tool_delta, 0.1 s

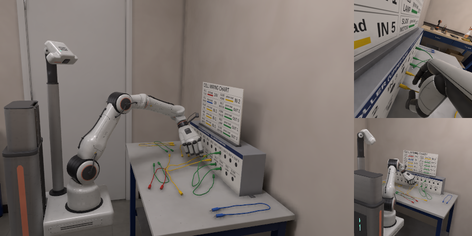R 152 513 1433, 33 94 8, 25 -1 -97, 8, tips 24 46 154, 25 89 157, 9 62 105, -14 57 94, -30 55 85. Base. Camera 573, 1 20 98, 100 -4 0

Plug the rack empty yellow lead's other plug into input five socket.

R497509468499500503501t500499500i500500500m500500500r499500500l500500499 B500500500
